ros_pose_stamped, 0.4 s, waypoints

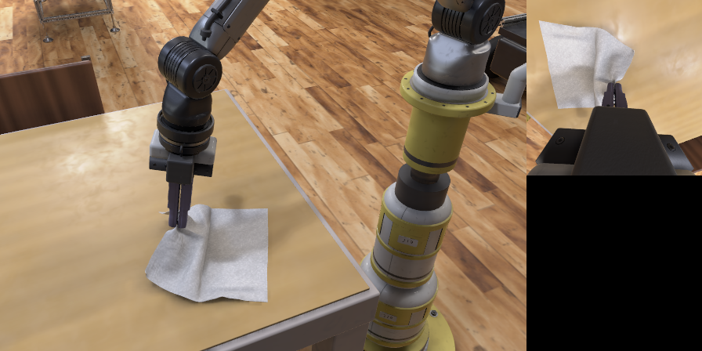R 481 -321 839, 7 -16 -98, 38 -91 17, 2. Camera 891 -15 1312, -72 -30 -62, -38 92 -1
pose: {position: {x: 0.4808, y: -0.3211, z: 0.8386}, orientation: {x: 0.977, y: 0.195, z: 0.020, w: 0.085}}
gripper: {position: 0.0017}

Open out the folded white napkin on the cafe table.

pose: {position: {x: 0.4572, y: -0.2636, z: 0.8498}, orientation: {x: 0.968, y: 0.189, z: 0.031, w: 0.163}}
gripper: {position: 0.0000}
